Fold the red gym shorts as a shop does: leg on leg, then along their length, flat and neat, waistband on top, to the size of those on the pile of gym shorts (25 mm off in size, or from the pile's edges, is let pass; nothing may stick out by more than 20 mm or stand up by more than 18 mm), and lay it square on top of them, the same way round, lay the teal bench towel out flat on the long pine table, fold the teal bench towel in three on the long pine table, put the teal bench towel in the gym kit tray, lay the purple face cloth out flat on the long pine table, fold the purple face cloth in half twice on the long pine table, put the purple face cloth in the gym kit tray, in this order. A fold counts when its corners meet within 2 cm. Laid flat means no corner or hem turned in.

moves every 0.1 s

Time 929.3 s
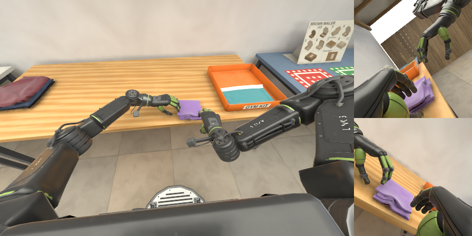C552 R525617331490588546496454589058t515511624i521583625m504583625r488584622l473582611e597552305 L495623355561579498421561494036t515478624i521428625m504427625r487427622l472425609e411589292 E495552

R501503495502496500500l499503498e506505495 L507502500e506504502
Rl499503498e502502498 L502500499e502498502
R499498499500500500500l499503498
Rl499503498
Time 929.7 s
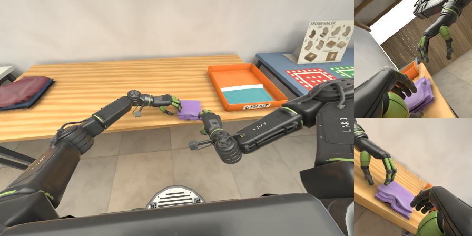C552 R525617330489588546494453588058t515511624i521583625m504583625r488584622l473582611e598553303 L496623355561579498421561494036t515478624i521428625m504427625r487427622l472425609e412589293 E495552

Rl499503498
Rl499504498
R500499499l499504498
Rl499504498 L500499500
L500499501
Rl499503498
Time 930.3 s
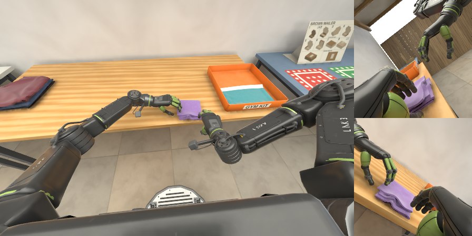C552 R525617330489588546494453588058t515511624i521583625m504583625r488584622l473582611e598553303 L496624355562579498421561494036t515478624i521428625m504427625r487427622l472425609e412589293 E495552

Rl499503498
Rl499503498
Rl499504498
Rl499504498
Rl499504498 L499499499
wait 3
L501499499
L502500498
L503501498
